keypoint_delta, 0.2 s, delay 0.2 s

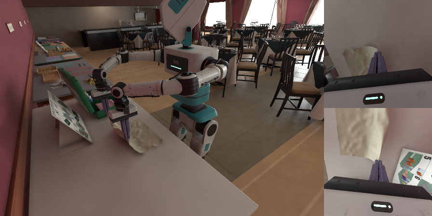R -373 554 974, 0 100 0, -83 0 -56, 2. L -200 553 720, 0 100 0, -83 0 -56, 2. Base. Camera 1500, -2 48 88, 100 3 0

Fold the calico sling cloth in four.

R523508519497499498505499503 L523508518504500504497500499 B500500500
